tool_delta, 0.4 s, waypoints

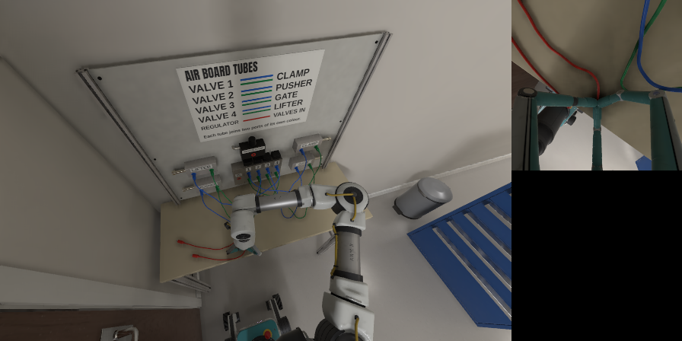R -46 883 214, -1 100 0, 90 1 44, 0, tips 0 -6 168, 4 4 168, -4 3 168. Base. Head -16 53. Camera 865, 0 80 59, 100 0 0

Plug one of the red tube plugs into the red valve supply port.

R505503500500500528500t500507497i493495496m506496496 B500500500 E500500
